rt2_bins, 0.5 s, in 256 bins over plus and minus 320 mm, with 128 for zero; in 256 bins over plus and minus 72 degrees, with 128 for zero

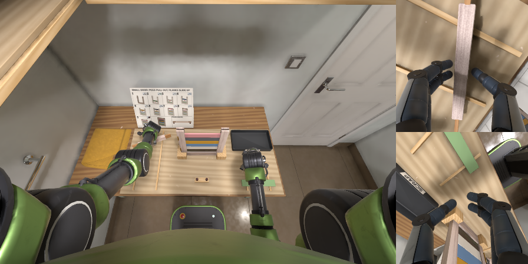R 380 -261 188, 0 0 -100, -86 51 0, 20, tips 0 -19 145, 12 18 147, -12 18 146. L 599 319 46, -12 18 -98, 94 34 -5, 34, tips 0 26 145, 12 -25 147, -12 -25 147. Base. Head 0 60. Camera 100 0 1042, 49 0 -87, 0 -100 0

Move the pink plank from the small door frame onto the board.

0 128 128 128 128 128 128 215 128 128 128 128 128 128 128 128 128 127 127 149 128 128 128 187 128 128 128 128 128 128 128 128 128 128 128 128 128 128
